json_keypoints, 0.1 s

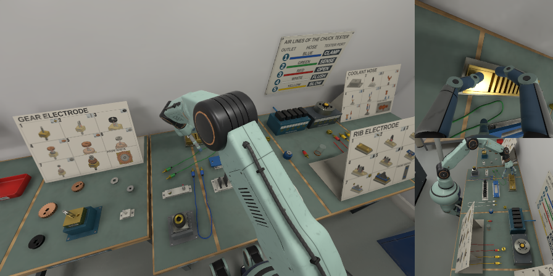R 654 82 49, 35 -31 -89, -34 -92 19, 87, tips 0 -9 146, 28 16 147, -98 57 127. Base. Camera 54 185 650, 65 -22 -72, -32 -95 0
{"arm": {"points": [612.4, 119.3, 155.6, 671.7, 131.0, 39.0, 635.9, 32.7, 59.6], "thumb": [0.0, -8.6, 146.4], "index": [27.8, 16.4, 147.1], "middle": [-97.9, 56.5, 126.6]}, "base": [0.0, 0.0, 0.000]}

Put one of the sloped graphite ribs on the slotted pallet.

{"arm": {"points": [595.7, 119.2, 155.8, 654.3, 131.7, 38.6, 618.7, 31.8, 60.1], "thumb": [0.0, 10.5, 136.2], "index": [28.0, 16.3, 147.0]}}
